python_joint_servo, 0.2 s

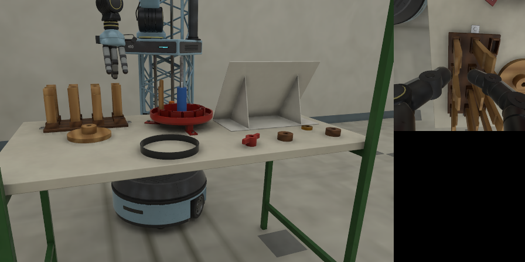R joints -31 27 -20 132 30 23 -60, 534 121 943, 4 5 -100, 71 70 7, 21, tips 0 -23 176, 30 124 157, 0 21 178, -30 124 157. Torso joints 555. Base. Camera 1555 971 1063, -87 -40 -28, -42 91 2
arm.servo_j([-0.534, 0.469, -0.351, 2.296, 0.530, 0.397, -1.046])
arm.gripper.move(0.021)
arm.move_thumb(0.000, -0.023, 0.176)
arm.move_index(0.030, 0.124, 0.157)
arm.move_middle(0.000, 0.021, 0.178)
arm.move_ring(-0.030, 0.124, 0.157)
torso.move(0.555)
base.move(0.000, 0.000, 0.000)

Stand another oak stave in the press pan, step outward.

arm.servo_j([-0.510, 0.494, -0.324, 2.294, 0.550, 0.372, -1.064])
arm.gripper.move(0.022)
arm.move_index(0.030, 0.125, 0.157)
arm.move_middle(0.000, 0.022, 0.178)
